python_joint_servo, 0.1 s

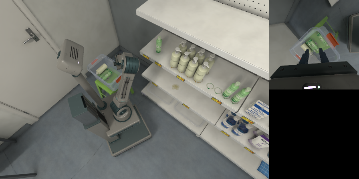R joints -10 26 63 126 -21 22 -85, 211 431 791, -10 41 -91, -21 -90 -38, 35. Torso joints 328. Base. Camera 83 -446 1890, 13 45 -88, 90 -43 -9
arm.servo_j([-0.171, 0.449, 1.096, 2.204, -0.359, 0.381, -1.489])
arm.gripper.move(0.035)
torso.move(0.328)
base.move(0.000, 0.000, 0.000)

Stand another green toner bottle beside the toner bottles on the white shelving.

arm.servo_j([-0.502, 0.429, 0.932, 2.145, -0.501, 0.496, -1.388])
